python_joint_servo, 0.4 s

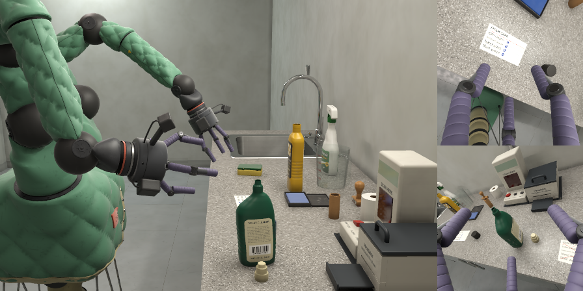R joints 55 -7 31 117 89 63 17, 440 -372 269, 89 40 -24, 43 -90 10, 102. L joints -2 -42 87 85 137 -25 92, 477 176 169, 50 -3 -86, 74 -50 45, 62. Torso joints 330. Camera 472 -1223 507, 0 98 -22, 100 0 -1
right.servo_j([0.954, -0.129, 0.546, 2.047, 1.555, 1.105, 0.290])
right.gripper.move(0.102)
left.servo_j([-0.042, -0.733, 1.527, 1.480, 2.398, -0.435, 1.601])
left.gripper.move(0.062)
torso.move(0.330)

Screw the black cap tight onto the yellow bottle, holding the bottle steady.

right.servo_j([0.955, -0.130, 0.546, 2.048, 1.554, 1.107, 0.291])
left.servo_j([-0.190, -0.228, 1.490, 1.060, 2.565, -0.639, 1.855])
